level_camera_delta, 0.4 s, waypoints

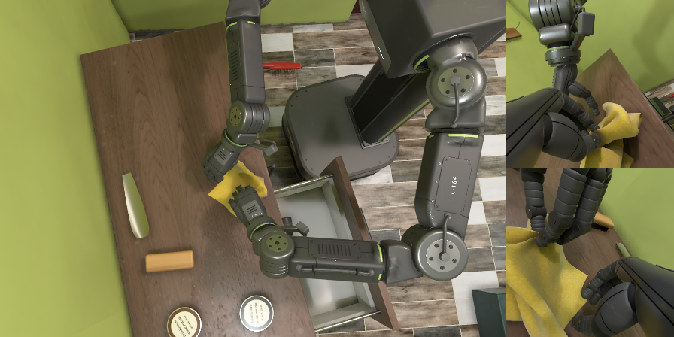R -61 889 189, -2 100 -2, -69 -2 -72, 21, tips 13 22 105, 18 56 105, 4 56 105, -10 57 102, -23 59 91. L -1 856 118, -13 96 24, 44 27 -85, 0, tips 13 -38 102, 18 -50 105, 3 -47 104, -10 -44 102, -23 -45 92. Camera 1719, 1 98 22, 100 -1 0

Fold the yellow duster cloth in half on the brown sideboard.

R507510488502504498501t500500500i500500500m500500501r500500500l500500500 L500500500501500501500t500493497i499508497m500501499r500499500l500500500
